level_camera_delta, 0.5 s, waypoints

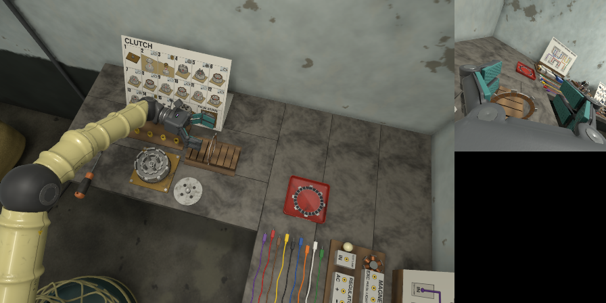R -75 912 470, 91 9 -40, -36 -27 -89, 104. Base. Camera 1071, 0 91 40, 100 0 0

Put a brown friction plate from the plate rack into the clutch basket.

R475531520484483495500 B500500500
